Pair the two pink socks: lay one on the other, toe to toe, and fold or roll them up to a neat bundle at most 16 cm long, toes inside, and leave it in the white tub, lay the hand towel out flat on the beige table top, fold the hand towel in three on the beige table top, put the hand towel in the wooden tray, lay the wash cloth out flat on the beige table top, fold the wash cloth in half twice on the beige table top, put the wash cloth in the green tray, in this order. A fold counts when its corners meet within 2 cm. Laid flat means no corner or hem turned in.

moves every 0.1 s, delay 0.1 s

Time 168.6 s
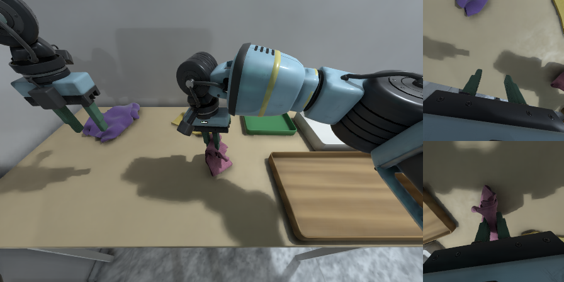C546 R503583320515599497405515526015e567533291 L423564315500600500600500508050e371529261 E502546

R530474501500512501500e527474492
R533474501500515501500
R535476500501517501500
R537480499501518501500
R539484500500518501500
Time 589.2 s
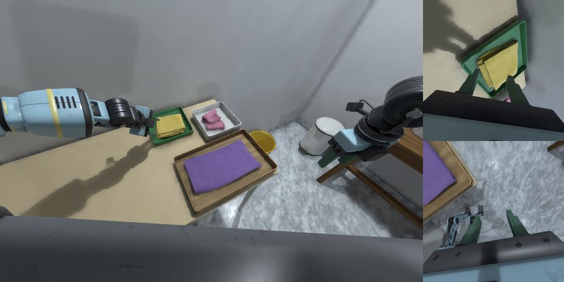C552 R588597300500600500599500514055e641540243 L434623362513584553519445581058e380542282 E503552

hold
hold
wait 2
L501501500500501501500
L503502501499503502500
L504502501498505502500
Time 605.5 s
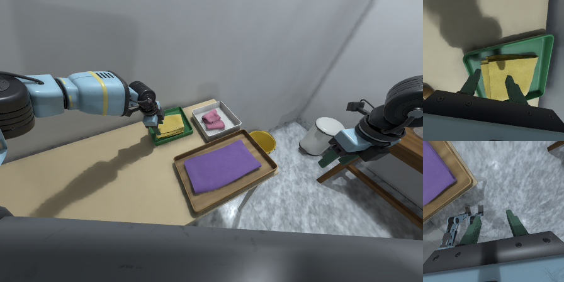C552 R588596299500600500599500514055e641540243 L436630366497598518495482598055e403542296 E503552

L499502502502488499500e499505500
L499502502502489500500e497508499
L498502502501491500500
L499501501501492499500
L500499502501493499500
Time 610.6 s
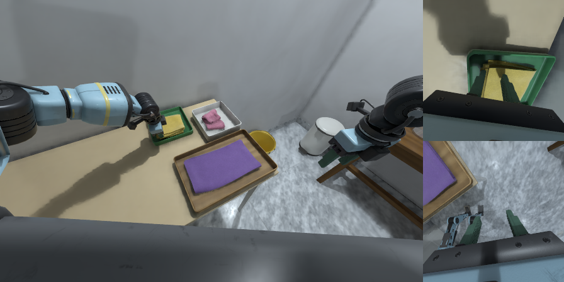C552 R588596299500600500599500514055e641540243 L435635364491596527468472590034e401546295 E503552

L499490498
L496495499499500500509
L493497499
L490494498498500499508
L487493497497500499500
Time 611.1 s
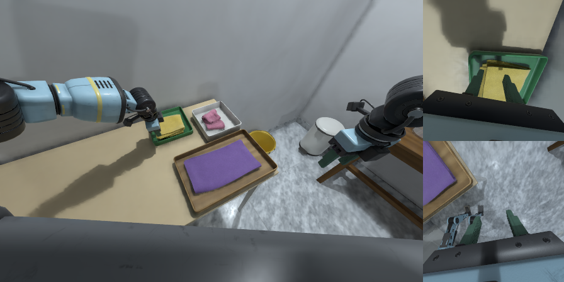C552 R588596299500600500599500514055e641540243 L433631363491596526468473591050e398543294 E503552

L485492497498500499506
L485493497498500499500
L488494498498500499500
L492497498498500500500
L495498499
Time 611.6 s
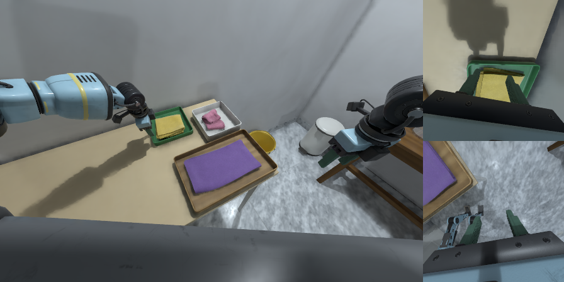C552 R588596299500600500599500514055e641540243 L426627362493597522468477592057e393541291 E503552

L497499500
hold
hold
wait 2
L501501499499501500500
L502501499499503500500
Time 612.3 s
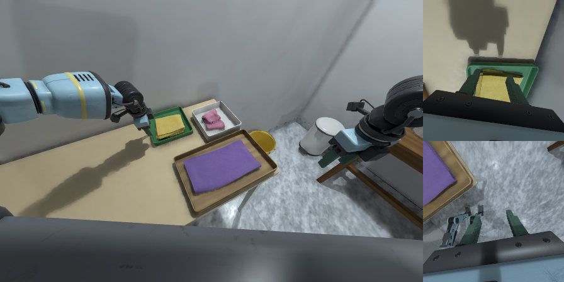C552 R588596299500600500599500514055e641540243 L425626362493598521468478592057e392541291 E503552

L503500500499504500500
L504500500499506500500
L505501500499507501500
L506502500499509501500
L507502501499510501504
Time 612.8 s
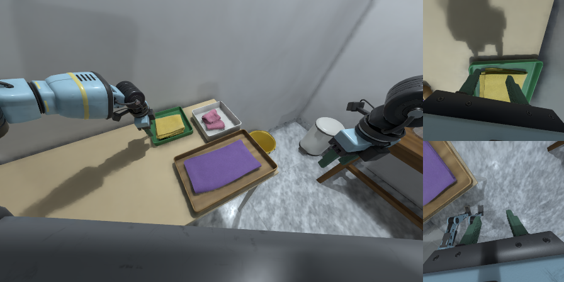C552 R588596299500600500599500514055e641540243 L428627361494598519480480596057e393542291 E503552

L507501501498511501500
L507500500498512501500
L508501500498513501500
L509502500497514501503
L509502500497515501500
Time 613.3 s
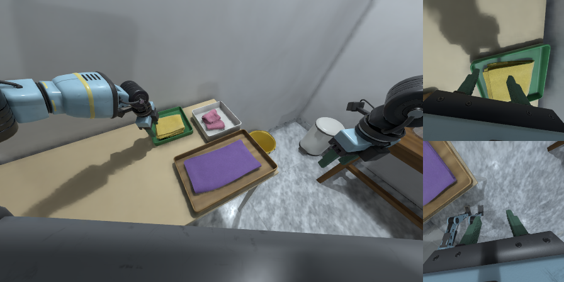C552 R588596299500600500599500514055e641540243 L432628362496598517501483599064e395543293 E503552

L509501501497516501500
L509501502497517501500e510500505
L509502502497517502504
L510503502497517502500
L510503501497517501500
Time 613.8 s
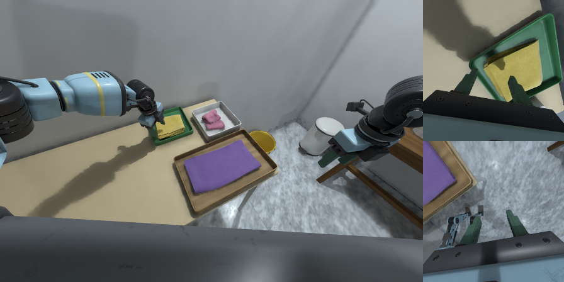C552 R588597300500600500599500514055e641540243 L437629363498599511535490593068e401545296 E503552

L510502500497518501500
L510502500497518502504
L510502501497517502500
L510502502497517501500
L509502501497517501500
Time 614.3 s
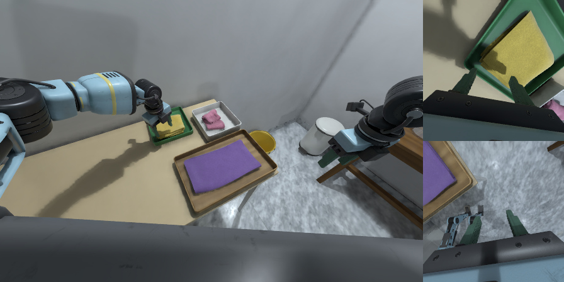C552 R588596300500600500599500514055e641540243 L443630363499600506564496577072e406547298 E503552

L508501501498516501503
L507501501498515501500
L507502501497515502500
L507502501497514502500
L508502500498512501500
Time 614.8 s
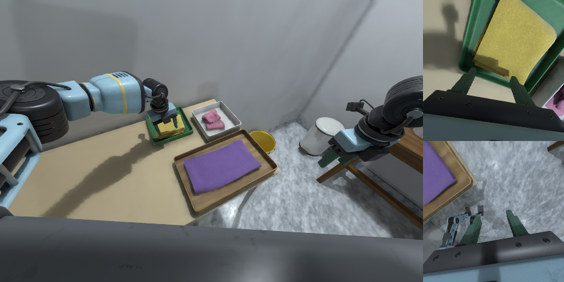C552 R588596300500600500599500514055e641540243 L447631364497600501584502554075e412550300 E503552

L507501500499511501500
L506501500498510501504
L505501501498509501500
L505501501499508500500
L504501501499506500500
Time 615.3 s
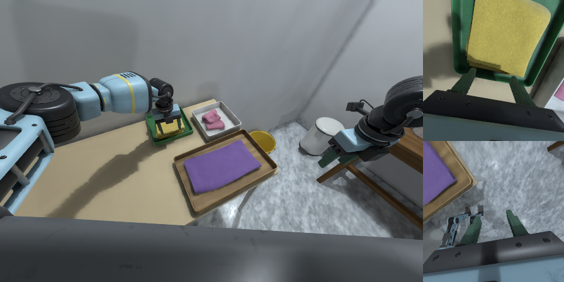C552 R588596300500600500599500514055e641540243 L450632364496600499592504538076e416551301 E503552

L503501500499505501500
L502500500
L501499500500502500500
hold
hold
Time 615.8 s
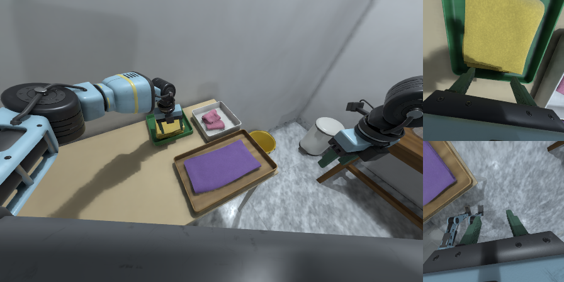C552 R588596300500600500599500514055e641540243 L451632364495600498594505533079e418552301 E503552

L500502499
L500504499
L501506499
L501507499
L500508499500499500500
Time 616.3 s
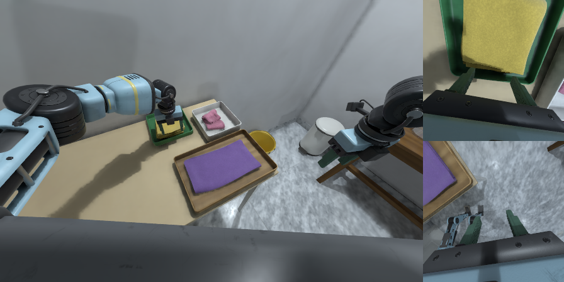C552 R588596300500600500599500514055e641540243 L451633364495600498594505533079e418552301 E503552

L499508499
L500506499
L500504499
hold
L500500500
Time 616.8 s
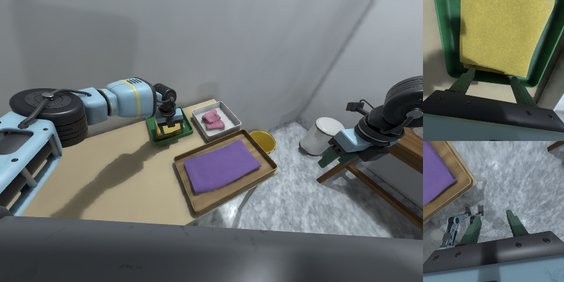C552 R588596300500600500599500514055e641540243 L451637363495600498594505533079e418554301 E503552

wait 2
L500502501500500498500
L499505502501500497500
L498508502
L500508501
L501507500
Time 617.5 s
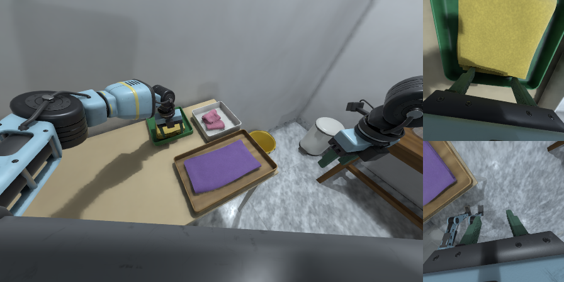C552 R588596300500600500599500514055e641540243 L451639364498600499594502534079e418556301 E503552

L500506499
L500506499
L500505499
L500504499
hold
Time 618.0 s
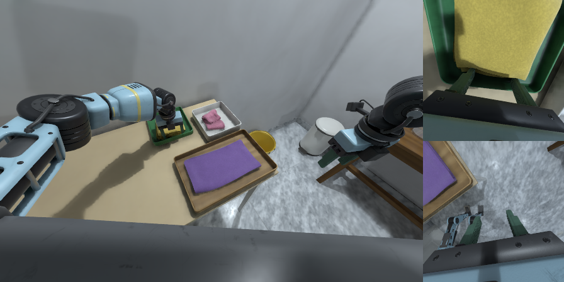C552 R588597300500600500599500514055e641540243 L451641364498600500594502534079e418557301 E503552

hold
L499504500
L498504500
L496503500
L495503500
L494503500
L494504500
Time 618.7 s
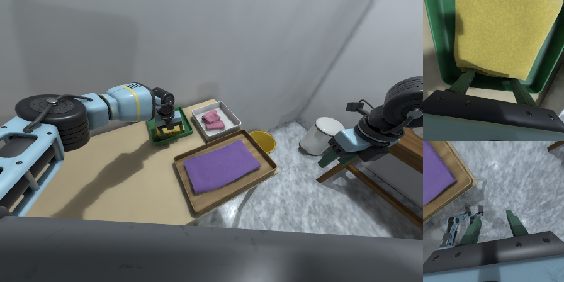C552 R588597300500600500599500514055e641540243 L450641364499600500594501533079e417557301 E503552

L495504500
L495503499
hold
hold
hold
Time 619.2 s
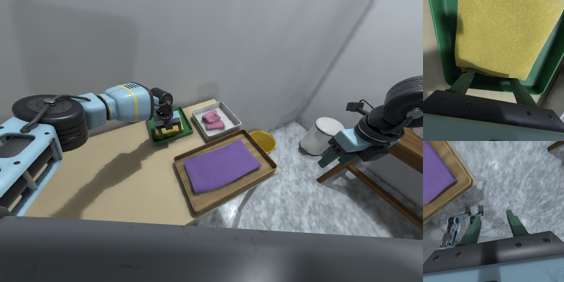C552 R588597300500600500599500514055e641540243 L449641364499600500594501533079e416557301 E503552

L498501500501500497500
L498499499502500493500
L498498499503500491500
L499498500503500491500
L498499500502500494500
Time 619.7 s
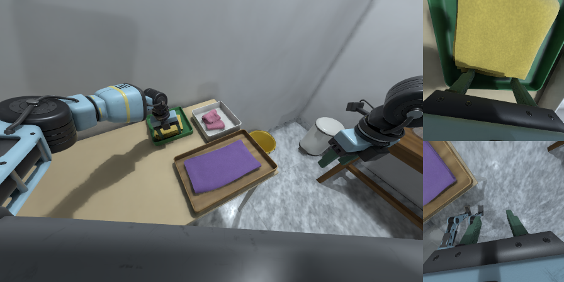C552 R588596300500600500599500514055e641540243 L448640364510599504594489533079e409557298 E503552

L497500499500500497500
L496501498500500498500
L495502498e495497499
L494502498
L494502498
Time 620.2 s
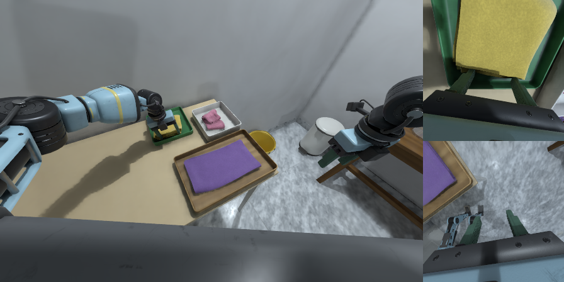C552 R588596300500600500599500514055e641540243 L447639363513599505593486533079e406556297 E503552

L494502498
L495502498
L495502498
L496502498
hold
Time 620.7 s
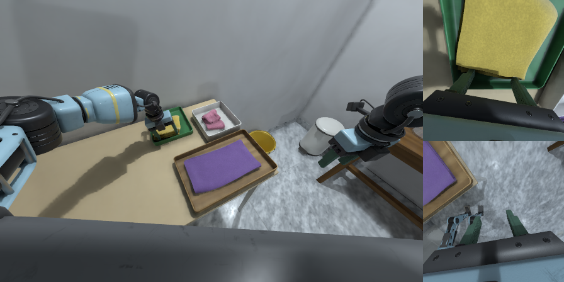C552 R588596300500600500599500514055e641540243 L445639362513599505593486533079e404555297 E503552

hold
hold
L499500499499502501500
L499498498499504501500
L500496497499504501500
L501492498500501502500
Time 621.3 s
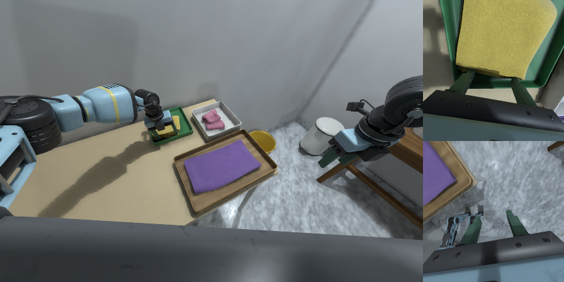C552 R588596300500600500599500514055e641540243 L444639362512599504595487530079e404555297 E503552

L501487498500499503500
L501484497499499503500
L502483496499499503500
L502484496499500503500
L500490497499500502500
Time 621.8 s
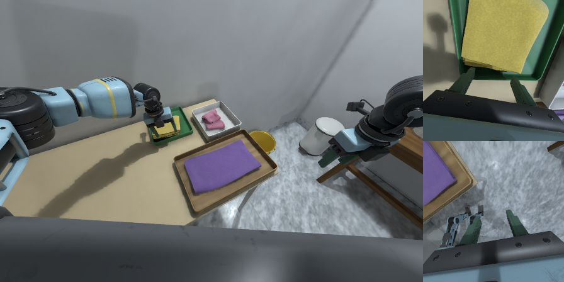C552 R588596300500600500599500514055e641540243 L445632360508600503595492530079e403550297 E503552

L498495498499498501503
L494496497499497501500
L490495496499496502503
L488493496499495502500
L487492497499495502500
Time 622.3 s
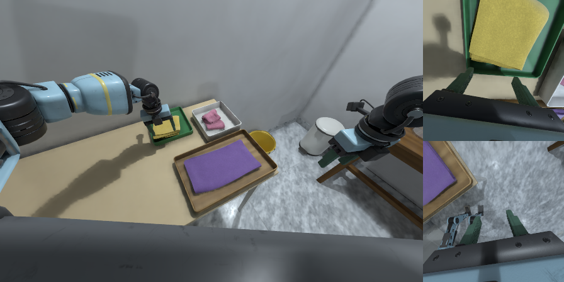C552 R588596300500600500599500514055e641540243 L442627358504600501594496535085e401546296 E503552

L488493497499496502500
L489494496499496502503
L491495497500497502500
L494497498500498501500
hold
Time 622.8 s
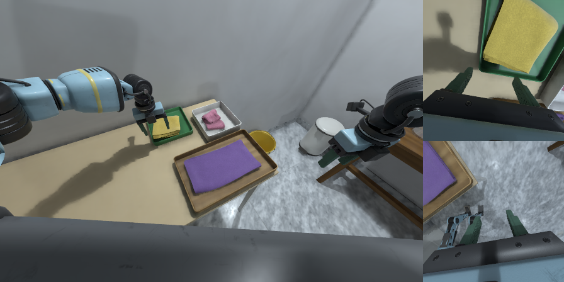C552 R588596300500600500599500514055e641540243 L437624357500600500591499541088e398544294 E503552

hold
hold
L500499500500499500500
L499499500500498500500
L498499500500497500500
L498500500500496500500
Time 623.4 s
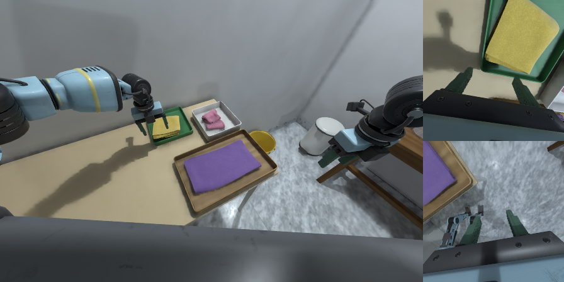C552 R588596300500600500599500514055e641540243 L436623356500600500590500543088e397544294 E503552

L498500501501494500500
L497501501502492499496
L496501500502491499500
L495501500501490499500
L495501500501488499500
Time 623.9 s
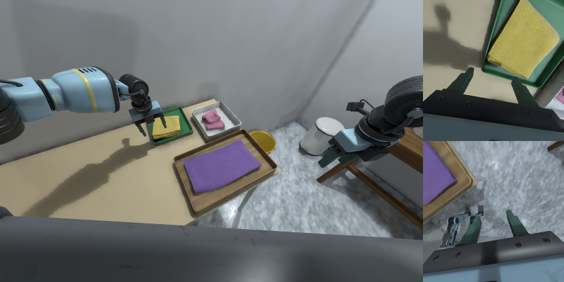C552 R588596300500600500599500514055e641540243 L434624356501600502584498554084e395544293 E503552

L494502500502487499496e495496498
L493502501502486500500
L493501501502485499500
L493500501503485499500
L492501500503484499495
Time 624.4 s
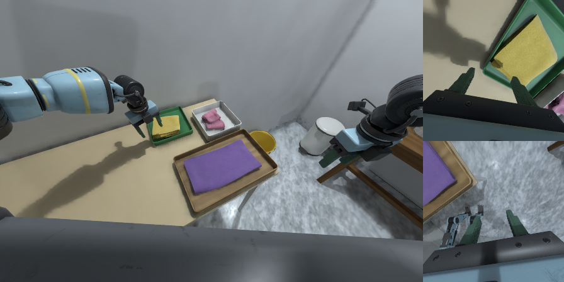C552 R588595299500600500599500514055e641539242 L431624356502600506568495573080e393542291 E503552

L492501501502483499500
L492502501502483499500
L492502501503483499500
L492501501503483499495
L492500501503482499500
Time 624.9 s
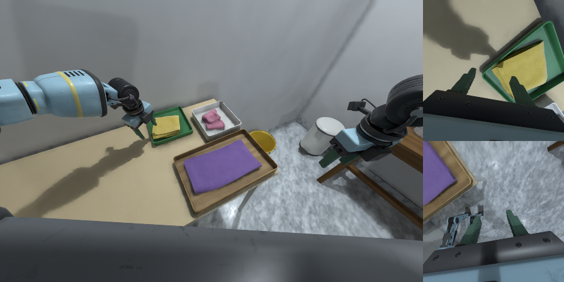C552 R588596299500600500599500514055e641539242 L426624357500599512538489592070e389542288 E503552

L492501500503482499500
L491501500502483499500
L491501501502484499496
L492501501503484499500e498496498
L493502500503485499500
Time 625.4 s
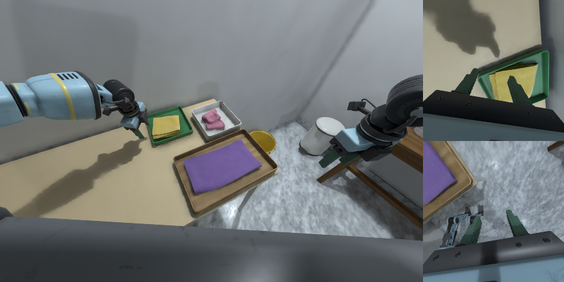C552 R588596299500600500599500514055e641539242 L422625357498599516509484598066e387541287 E503552

L493501501502486499500
L493503500501487499496
L494501501502488499500
L495500500502490499500
L495500500501491500500
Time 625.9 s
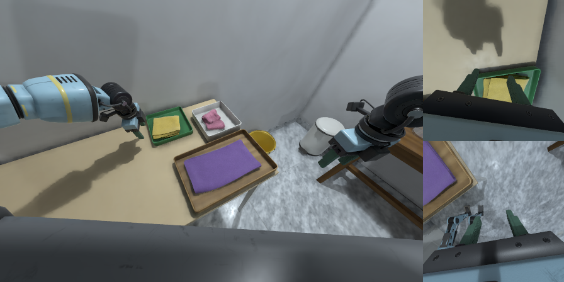C552 R588596299500600500599500514055e641540243 L418626358495598519483480597062e385541286 E503552

L496500500501492500500
L497501500501493500500
L498501500501495499500
L499501500501497499500
L499501500500498500500
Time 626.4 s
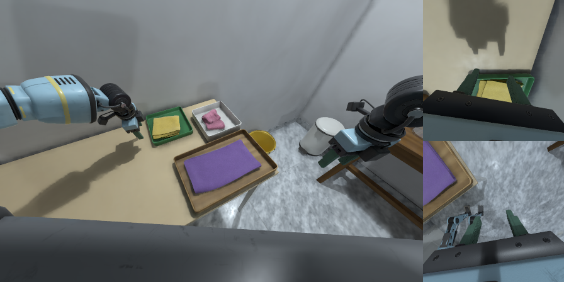C552 R588596299500600500599500514055e641540243 L416626358493598520469479593062e384541285 E503552

hold
hold
hold
L502500501
L504500502501499500496
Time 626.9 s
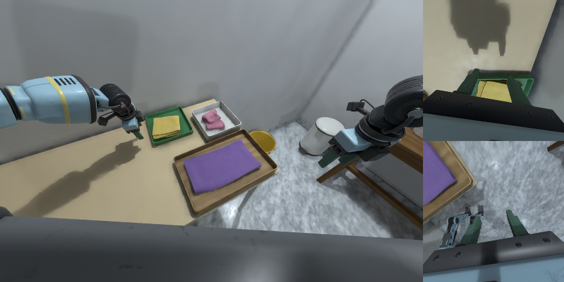C552 R588596299500600500599500514055e641540243 L416627358493598520467479592062e385542286 E503552

L507501503501498500500
L509502504501497501495
L511503505501497501500
L512503506501496500494
L514504506502495500500
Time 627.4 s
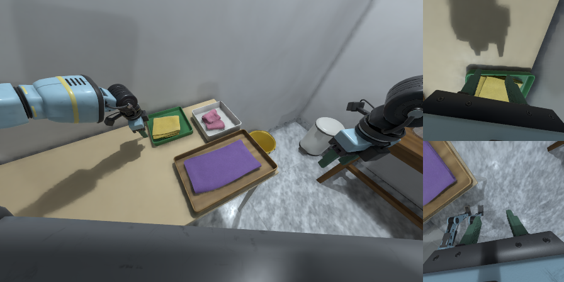C552 R588596299500600500599500514055e641540243 L421628360491597521463477590047e388542288 E503552

L514504506502495501500
L512505506502496501500
L511505506502496501496
L509506505502495501500
L507506505502496501500
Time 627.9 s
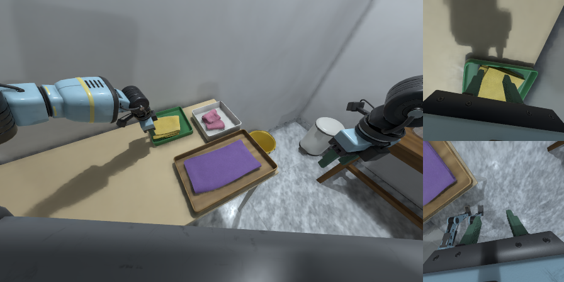C552 R588596299500600500599500514055e641540243 L428631363487596524455473585043e395544293 E503552

L504504503
L503503501501499500500
L501505500
L500508500
L499510500e504502502
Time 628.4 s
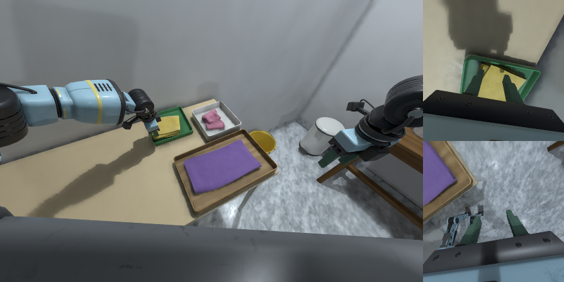C552 R588596299500600500599500514055e641540243 L429633364486596525453471583043e397545294 E503552

L500511499
L500510499
L500511499
L500508500
L500506500
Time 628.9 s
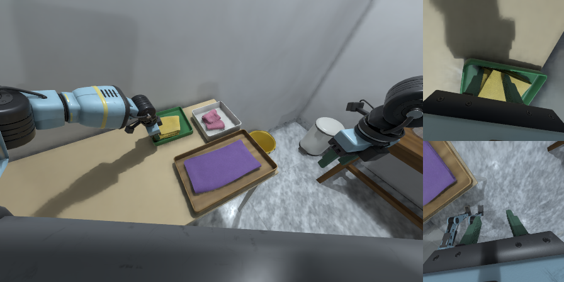C552 R588596300500600500599500514055e641540243 L429639364486596525453471583043e399548295 E503552

L500504500
L500504500
hold
hold
L500504499501500501496
L501503498502500502491
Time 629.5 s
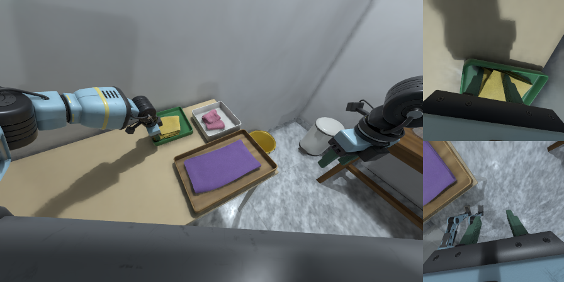C552 R588597300500600500599500514055e641540243 L429639364486596526453471583043e399548295 E503552

L502503497503499502500
L501503498504499502497e498502499
L501503498504500503500
L500503499504500503500
L500503499
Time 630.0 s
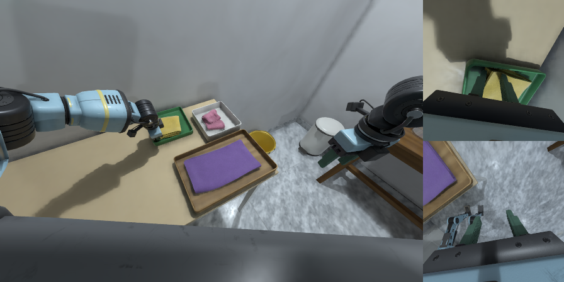C552 R588596300500600500599500514055e641540243 L430640363482593532454463581030e398548295 E503552

hold
hold
L500500499500500500505
L500496499
L501494498499500500497
L502491495
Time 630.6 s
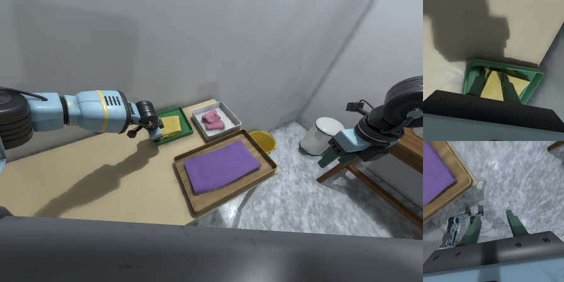C552 R588597300500600500599500514055e641540243 L430639363482592533454462580035e398547294 E503552

L502487494
L502485495
L502485496
L501486497
L498491498
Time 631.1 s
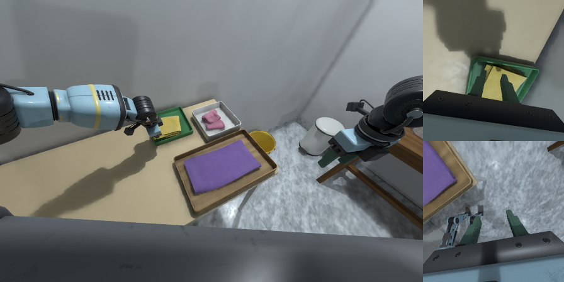C552 R588596300500600500599500514055e641540243 L431632360482593533454462580032e396543293 E503552

L495496498498501499509
L489497498497503499500
L485496498496505498507
L483496497495506497500
L481495496495506497506
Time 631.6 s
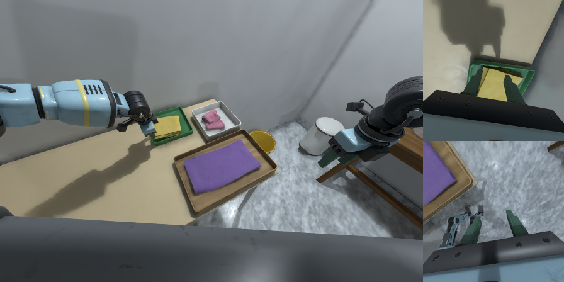C552 R588596300500600500599500514055e641540243 L426628359486595529458468585048e390541289 E503552

L482495495495505498500
L485496494495505498500
L489497496496504498500
L492498498497502499500
L496499499
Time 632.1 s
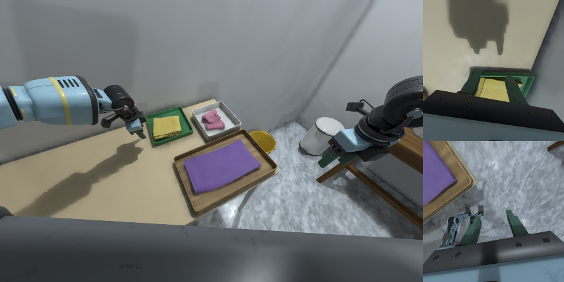C552 R588596300500600500599500514055e641540243 L418626357492597522464476590054e384541285 E503552

hold
hold
L500501500500500499500
L500503500501500497500
L499506500501500494500
